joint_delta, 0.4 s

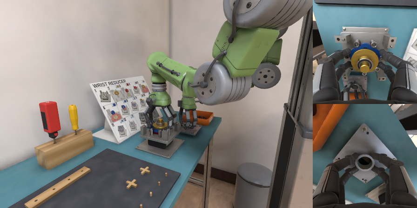R joints 0 -26 12 108 142 116 7, 312 -195 25, 0 1 -100, -70 71 0, 28, tips 19 -22 146, 18 22 146, -18 23 146, -18 -23 146. L joints -34 -17 34 88 132 131 -15, 361 11 86, 0 0 -100, 100 -1 0, 66, tips 18 42 146, 18 -41 146, -18 -42 146, -18 43 146. Torso joints 833. Base. Camera 47 582 350, 48 -84 -25, -87 -50 -2

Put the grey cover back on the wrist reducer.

R500500500500500501499484t499524489i501466484m501466484r501533484 L501500499500501498501502t500502500i500498500m500498500r500501500 B500500500
